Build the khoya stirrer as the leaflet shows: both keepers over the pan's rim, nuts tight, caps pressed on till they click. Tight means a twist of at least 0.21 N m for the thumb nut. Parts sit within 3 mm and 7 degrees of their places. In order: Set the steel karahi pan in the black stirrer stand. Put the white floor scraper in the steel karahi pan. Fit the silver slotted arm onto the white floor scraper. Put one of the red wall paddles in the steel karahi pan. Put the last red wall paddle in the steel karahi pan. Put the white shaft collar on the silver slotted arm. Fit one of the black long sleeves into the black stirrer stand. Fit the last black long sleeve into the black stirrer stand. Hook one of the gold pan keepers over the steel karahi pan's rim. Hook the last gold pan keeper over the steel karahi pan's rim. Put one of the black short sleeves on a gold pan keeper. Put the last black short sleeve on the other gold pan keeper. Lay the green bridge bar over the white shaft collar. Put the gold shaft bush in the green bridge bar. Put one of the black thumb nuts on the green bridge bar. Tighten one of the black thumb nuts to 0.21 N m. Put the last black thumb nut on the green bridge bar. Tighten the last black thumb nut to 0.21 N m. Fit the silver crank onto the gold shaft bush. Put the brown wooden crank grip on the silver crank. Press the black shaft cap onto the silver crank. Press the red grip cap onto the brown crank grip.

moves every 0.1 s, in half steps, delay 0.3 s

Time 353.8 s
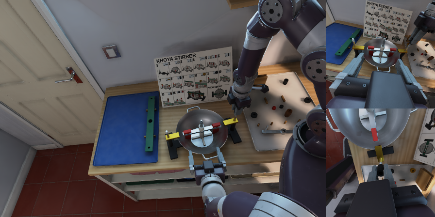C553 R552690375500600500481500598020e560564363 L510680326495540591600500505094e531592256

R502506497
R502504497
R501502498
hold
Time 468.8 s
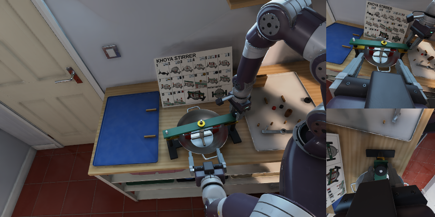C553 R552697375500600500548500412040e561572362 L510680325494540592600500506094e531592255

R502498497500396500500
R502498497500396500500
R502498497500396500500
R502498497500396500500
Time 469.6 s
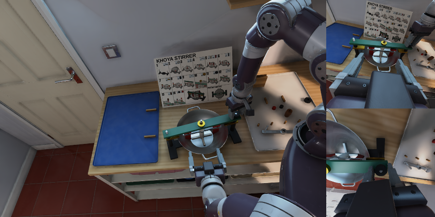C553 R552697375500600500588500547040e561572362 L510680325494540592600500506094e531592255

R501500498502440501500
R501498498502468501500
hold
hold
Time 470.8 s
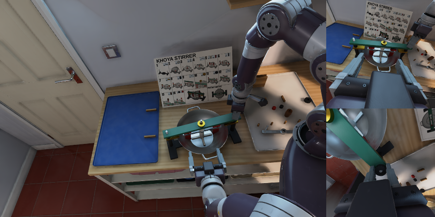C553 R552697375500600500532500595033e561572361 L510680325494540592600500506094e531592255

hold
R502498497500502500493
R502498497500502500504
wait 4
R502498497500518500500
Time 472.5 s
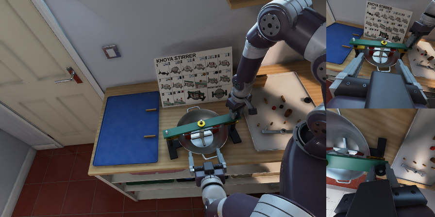C553 R552697375500600499590500544031e561572361 L510680325494540592600500506094e531592255

R501498498500570500500
R501496498500548500500
R500496497500526500504
hold
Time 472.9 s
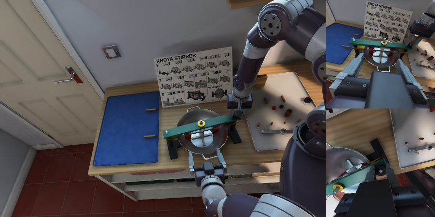C553 R552697375500600500599500484031e561572361 L510680325494540592600500506094e531592255

hold
hold
hold
hold
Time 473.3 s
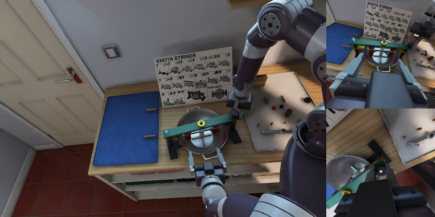C553 R552697375500600500595500469030e561572361 L510680325494540592600500506094e531592255

R500498497500502500514
hold
hold
hold
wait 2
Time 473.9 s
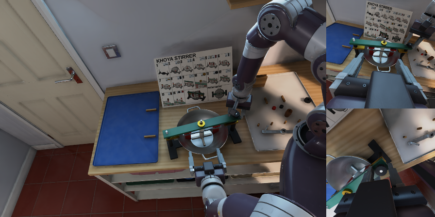C553 R552697375500600500595500468044e561572361 L510680325494540592600500506094e531592255

R502488497
R504478498
R510472500502496501500
R516468502502490501500
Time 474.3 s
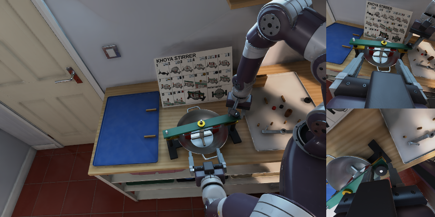C553 R552697375500600500595500468044e561572361 L510680325494540592600500506094e531592255

R529474505500482500500
R539482508498478499500
R547492512500474497500
R550500514501470498500
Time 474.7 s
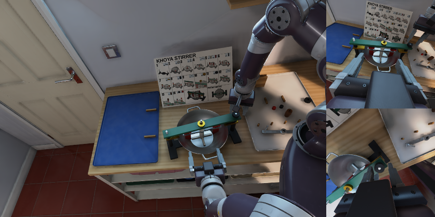C553 R554691376499600501596501473044e564567359 L510680325495540592600500506094e531592255

R553504514500468500500
R554504515500468500500
R554506515501468498500
R554506515501468498500
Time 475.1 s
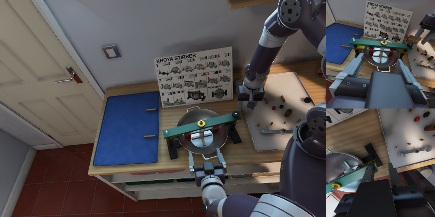C553 R564690379500600500600500493044e571566361 L510680325495540592600500506094e531592255

R554504515501470498500
R555504518501470498500
R557506518501468498500
R556506517501468498500
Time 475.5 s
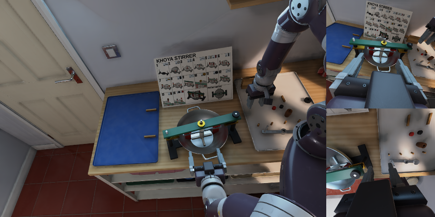C553 R575692383500600500599500516044e579567365 L510680325495540592600500506094e531592255

R556506517501468498500
R557508518500468500500
R557510518500468500500
R557510518501468498500
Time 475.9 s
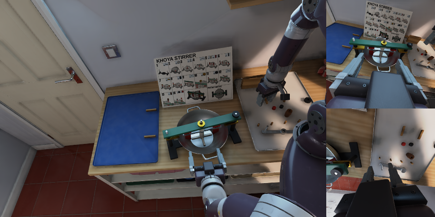C553 R587693387500600500592500539044e587568368 L510680325495540592600500506094e531592255

R560514517501468498500
R562516519501470498500
R560516517501470498500
R560518517500468497500
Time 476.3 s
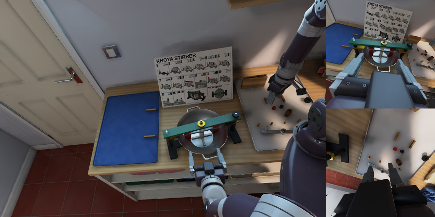C553 R599695391499600500580501560044e596571370 L510680325495540592600500506094e531592255

R560518517500468497500
R562516519501468498500
R562516519501468498500
R560516517501468498500
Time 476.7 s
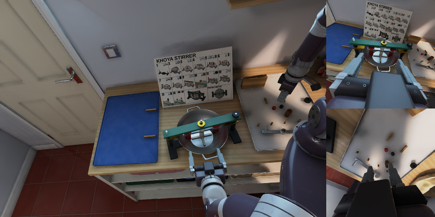C553 R612700395500600500564501577044e605575373 L510680325495540592600500506094e531592255

R560516517501468498500
R560514517501470498500
R562516516501470498500
R563518517501470498500
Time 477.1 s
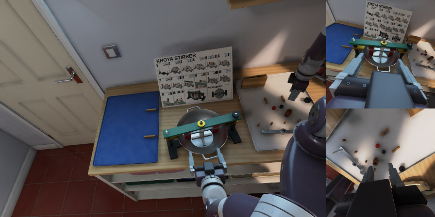C553 R625703400499600500544501590044e614581375 L510680325494540592600500506094e531592255

R559522516501472498500
R556526517501474498500
R552532516501476498500
R550536514501480498500
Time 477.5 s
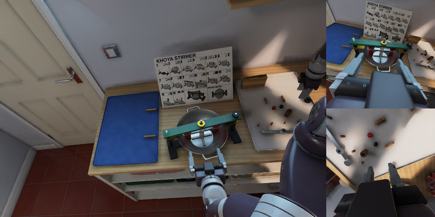C553 R638707404499600500523500597044e622587375 L510680325494540592600500506094e531592255

R546536513501482498500
R542534515501484498500
R532534511501488498500
R525534507501492498500
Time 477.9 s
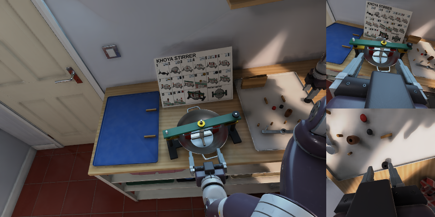C553 R649715407499600500507500600044e629596376 L510679325494540592600500506094e531592255

R513530503
R504526501
R501522498
R501518498
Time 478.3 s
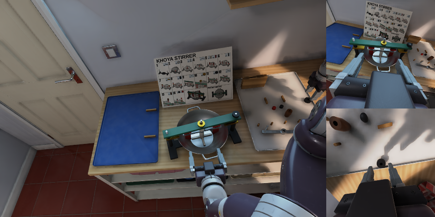C553 R656722410499600500498500600044e634606377 L510679325494540592600500506094e531592255

R500512497
R498506499
R498502499
R498500499
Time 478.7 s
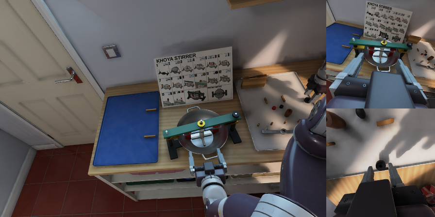C553 R656727410500600500498500600044e634611378 L510680325494540592600500506094e531592255

hold
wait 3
R496498499
hold
R498498499
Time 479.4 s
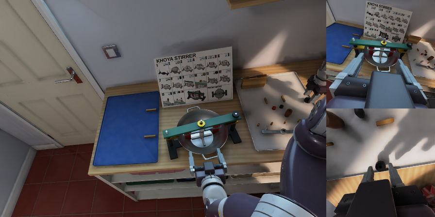C553 R656728410500600500499500600044e634612378 L510679325494540592600500506094e531592255

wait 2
R500500497
R500502497
R500506497
R500510497
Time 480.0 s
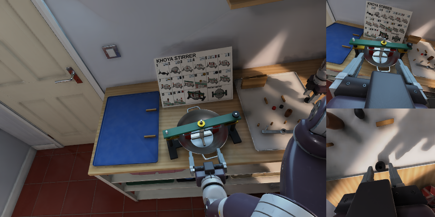C553 R656728410500600500499500600044e634612378 L510679325494540592600500506094e531592255

R501512498
R500512500
R498514499
R498512499
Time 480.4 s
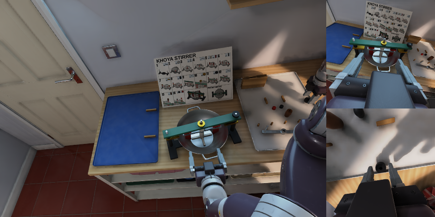C553 R656730410500600500499500600044e634614378 L510679325494540592600500506094e531592255

R498508499
R498504499
hold
hold
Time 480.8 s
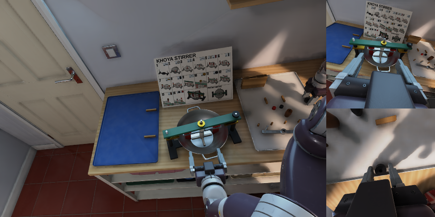C553 R656733410500600500499500600044e634617378 L510679325494540592600500506094e531592255

R501498498
hold
R498498499500500500460
R498498499500500500460
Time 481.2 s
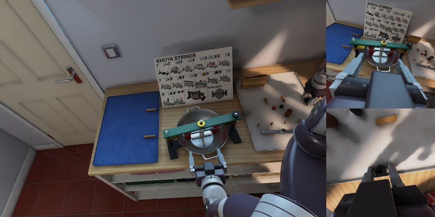C553 R656734410500600500499500600044e634618378 L510679325494540592600500506094e531592255

R498498499500500500467
hold
hold
R500498497
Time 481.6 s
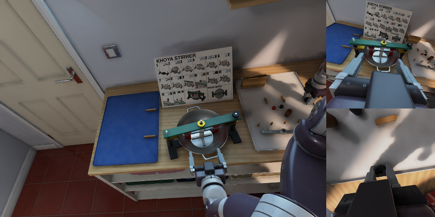C553 R656734410500600500499500600031e634618378 L510679325494540592600500506094e531592255

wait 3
R498488499
R498476499
R498458499
R494444495500498500500
R481434492
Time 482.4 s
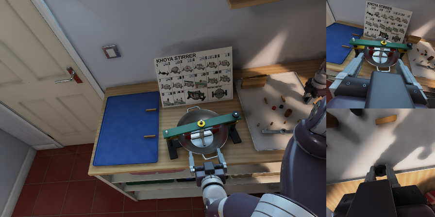C553 R656732410500600500499500600031e634617378 L510679325494540592600500506094e531592255

R466434488500496500500
R447444486499492502500
R434452483499490502500
R424458480497490500500
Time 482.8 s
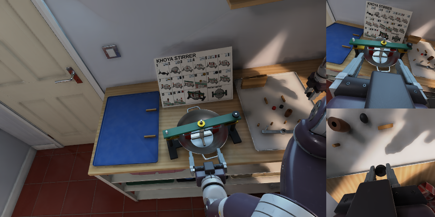C553 R653721409501600501497499600031e633606377 L510679325494540592600500506094e531592255

R418460478499490502500
R418462478499488502500
R416462477499488502500
R416462477499488502500
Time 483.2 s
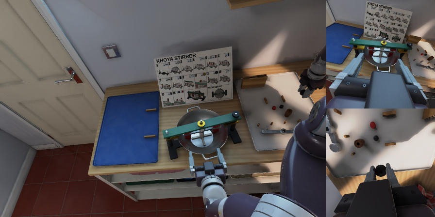C553 R639711406501600501491499600031e625593377 L510680325494540592600500506094e531592255

R418460478499488502500
R418462478499490502500
R417462479499490502500
R415464478499488502500
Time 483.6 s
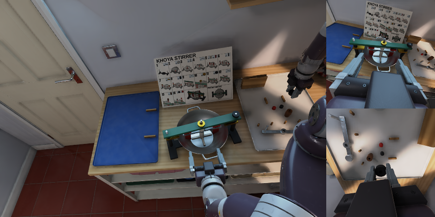C553 R622703401501600501482499598031e614582375 L510680325494540592600500506094e531592255

R415468478499486502500
R416474477499486502500
R416478474499486502500
R413480474500486503500
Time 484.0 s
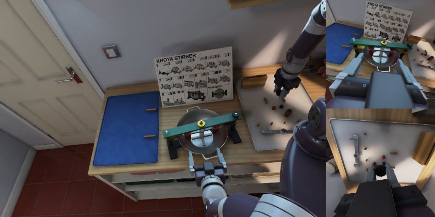C553 R604695397501600501474500597031e601573372 L510680325494540592600500506094e531592255

R410482474500486503500
R413484474499484502500
R415486475499484502500
R415486475499486502500
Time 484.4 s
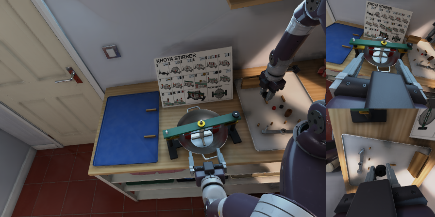C553 R586691392501600501464500593031e589568368 L510680325494540592600500506094e531592255

R413486477499486502500
R412486476498484503500
R418486475498486503500
R448490482500490503500
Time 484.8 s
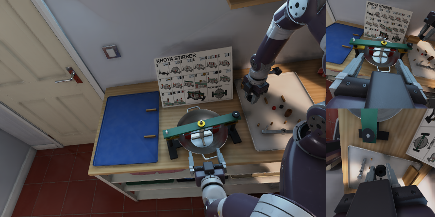C553 R568688388501600501454500589031e577566364 L510680325494540592600500506094e531592255

hold
hold
hold
hold
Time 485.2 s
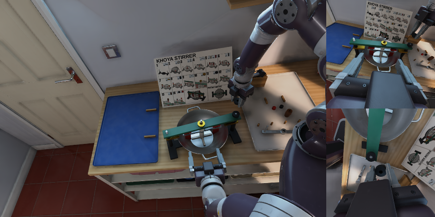C553 R554686384501600501446500584031e567564359 L510680325494540592600500506094e531592255

hold
hold
hold
hold
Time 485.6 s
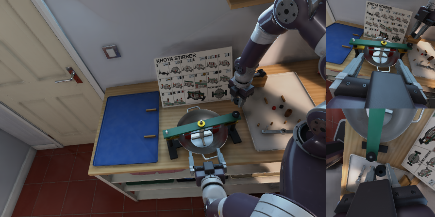C553 R554686384500600500447500585031e567564359 L510680325494540592600500506094e531592255

R466492488500494500500
R429484479500488500500
R412482473500486500500
R412484473499484502500
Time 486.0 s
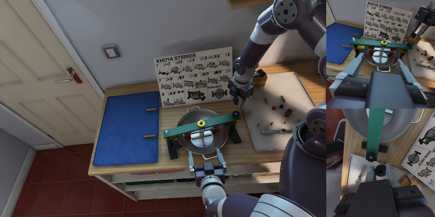C553 R553686384500600500446500584031e567564359 L510680325494540592600500506094e531592255

R414486470499484502500
R416488471499484502500
R416492471500486503500
R416498471500486503500
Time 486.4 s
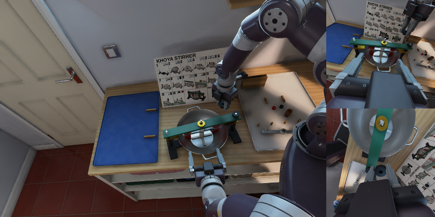C553 R535683379501600500437500578031e558564354 L510680325494540592600500506094e531592255

R414502470499484502500
R415502468499484502500
R414502470500484503500
R416502471500484503500
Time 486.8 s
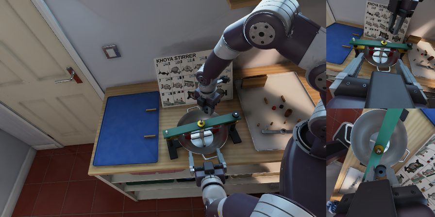C553 R517682373501600500429501571031e549566349 L510680325494540592600500506094e531592255

R413500471500484503500
R413500471499484502500
R414500473499484502500
R420502475500484503500
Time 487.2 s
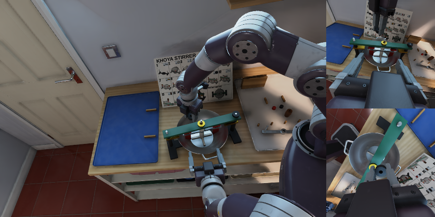C553 R499683367501600500421501562031e539572345 L510680325494540592600500506094e531592255

R431506478500488503500
R441510481500492503500
R457514483502494501500
R469516488502496501500
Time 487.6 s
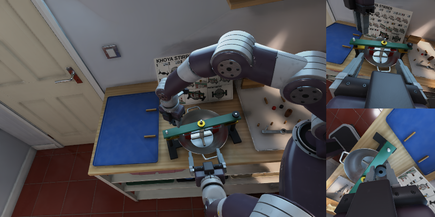C553 R481684362501600500415501552031e530579342 L510680325494540592600500506094e531592255

R479516491
R489516494499498502500
R495516496
R501514498
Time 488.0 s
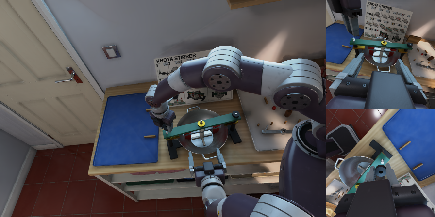C553 R472687359501600500413500549031e524587340 L510680325494540592600500506094e531592255

R503512500
R503510500
R501506498
R501502498
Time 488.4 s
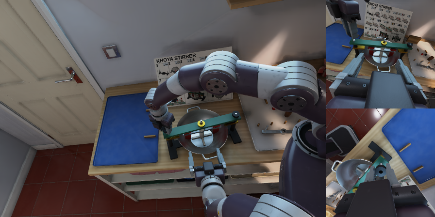C553 R471691359500600500412500548031e523591340 L510680325494540592600500506094e531592255

hold
hold
hold
hold
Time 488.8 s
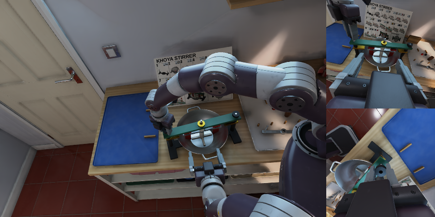C553 R471693359500600500413500548031e522592340 L510680325494540592600500506094e531592255

hold
R504498498
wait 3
R500496500
R500498500
hold
R503502500
R503504500
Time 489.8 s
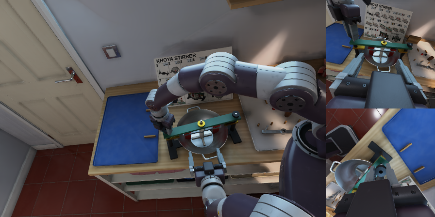C553 R471692359500600500413500548031e522592340 L510680325494540592600500506094e531592255

hold
R502502497
R502502497
hold
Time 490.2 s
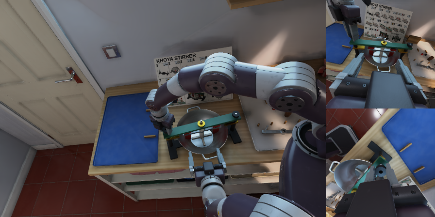C553 R471693359500600500413500548031e522592341 L510680325494540592600500506094e531592255

hold
hold
R503500500
hold
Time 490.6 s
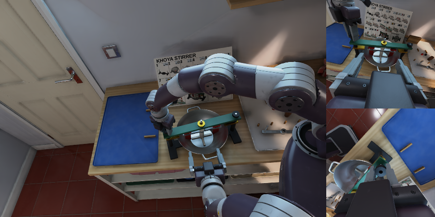C553 R471694359500600500413500548031e522593340 L510680325494540592600500506094e531592255

R503502500
R503504500
R503504500
R503504500
R503504500
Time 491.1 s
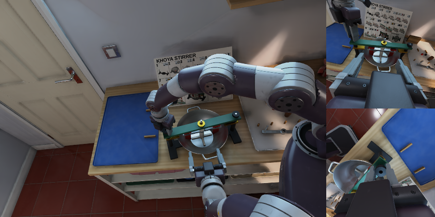C553 R471695359500600500413500548031e522593341 L510680325494540592600500506094e531592255

R503504500
R503504500
R503502500
hold
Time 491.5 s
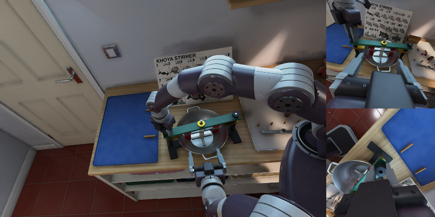C553 R471696359500600500413500548031e522594341 L510680325494540592600500506094e531592255

hold
hold
R503502500502518501500
R503502500502540501500
R503502500500562500500
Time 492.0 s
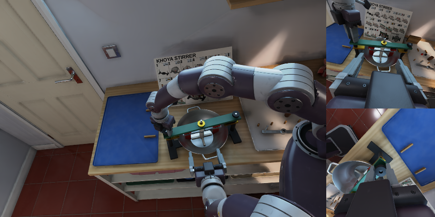C553 R471696359500600500413500548031e521595341 L510680325494540592600500506094e531592255

R503502500500580500500
R504502501500586500500
R504502501501588498500
R506502499501588498500
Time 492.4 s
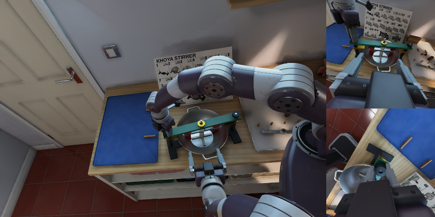C553 R471696359500600500428500570031e521595341 L510680325494540592600500506094e531592255

R504502498500590500500
R504502498500590500500
R505502497500588500500
R504502498500588500500
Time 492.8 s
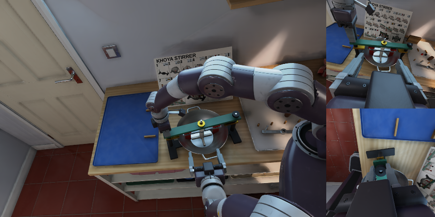C553 R471696359500600500484500599031e521595341 L510680325494540592600500506094e531592255

R504502498500588500500
R504502498500590500500
R504502498500590500500
R504502498500588500500
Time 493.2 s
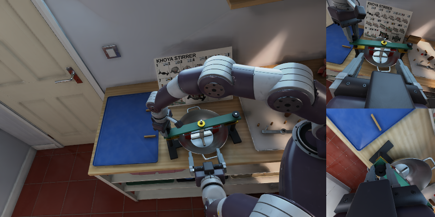C553 R471696360500600500547500588031e522595341 L510680325494540592600500506094e531592255

R502502497500588500500
R502502497500588500500
R502502497500588500500
R502502497500588500500
